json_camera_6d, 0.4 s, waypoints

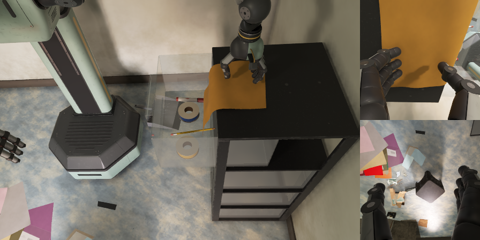R -512 86 747, 7 57 82, 100 -2 -7, 126, tips 0 -75 145, 23 74 147, 0 74 147, -23 74 147. L 192 -144 860, 5 56 82, -100 1 5, 66, tips 0 42 145, 23 -41 147, 0 -41 147, -23 -41 147. Camera 1560, -8 -57 -82
{"right": {"position": [-0.512, 0.086, 0.747], "rotation": [0.021, -0.824, 0.566, 0.997, -0.025, -0.072], "gripper": 0.126, "thumb": [0.000, -0.075, 0.145], "index": [0.023, 0.074, 0.147], "middle": [0.000, 0.074, 0.147], "ring": [-0.023, 0.074, 0.147]}, "left": {"position": [0.192, -0.144, 0.860], "rotation": [-0.021, 0.826, -0.563, -0.999, 0.009, 0.050], "gripper": 0.066, "thumb": [0.000, 0.042, 0.145], "index": [0.023, -0.041, 0.147], "middle": [0.000, -0.041, 0.147], "ring": [-0.023, -0.041, 0.147]}}

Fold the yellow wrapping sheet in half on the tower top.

{"right": {"position": [-0.512, 0.086, 0.747], "rotation": [0.021, -0.824, 0.567, 0.997, -0.025, -0.073], "gripper": 0.126, "thumb": [0.000, -0.075, 0.145], "index": [0.023, 0.074, 0.147], "middle": [0.000, 0.074, 0.147], "ring": [-0.023, 0.074, 0.147]}, "left": {"position": [0.184, -0.134, 0.872], "rotation": [-0.021, 0.827, -0.562, -0.999, 0.007, 0.047], "gripper": 0.066, "thumb": [0.000, 0.043, 0.145], "index": [0.023, -0.041, 0.147], "middle": [0.000, -0.041, 0.147], "ring": [-0.023, -0.041, 0.147]}}
